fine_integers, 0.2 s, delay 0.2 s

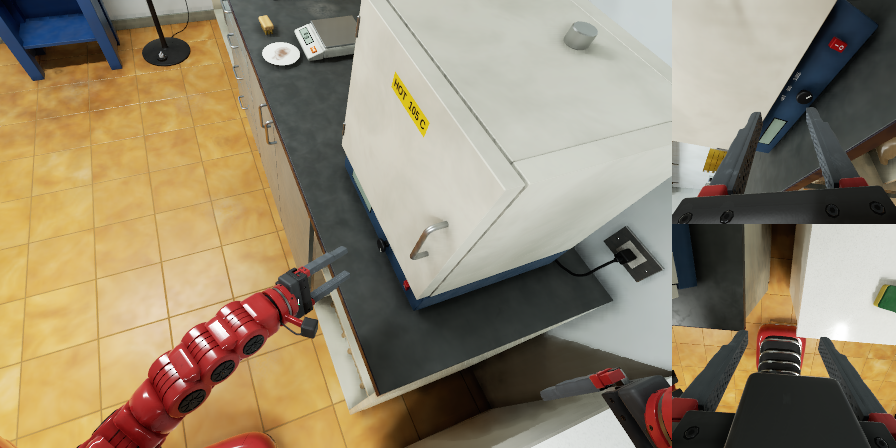R 647 25 323, 0 0 -100, 0 -100 0, 80. L 512 392 122, 92 33 -21, -1 -53 -85, 50. Camera 344 125 785, 24 46 -85, 94 -34 8
64668,2515,32263,31409,13,-51,8000,51222,39193,12212,-18426,6802,-12075,4951

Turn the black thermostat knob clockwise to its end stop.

64689,2542,32267,31411,22,-58,8000,50689,39025,12671,-18392,6827,-12138,4951
